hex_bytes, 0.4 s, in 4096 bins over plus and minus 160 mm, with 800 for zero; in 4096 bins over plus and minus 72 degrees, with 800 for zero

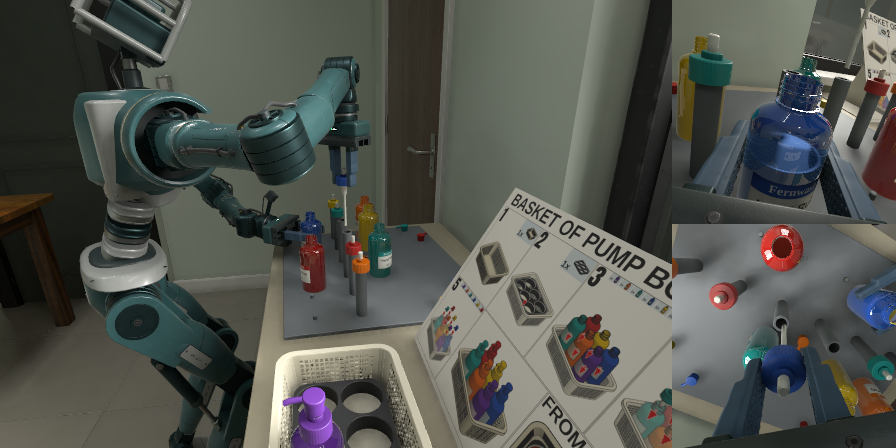R 10 185 793, 0 100 0, -72 0 69, 31. L -70 346 901, 91 0 -42, -42 0 -91, 53. Base. Camera 1241, -1 34 94, 100 4 0

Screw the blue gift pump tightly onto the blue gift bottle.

7B69E97678017FE68BC508008008008008008009B9800800800
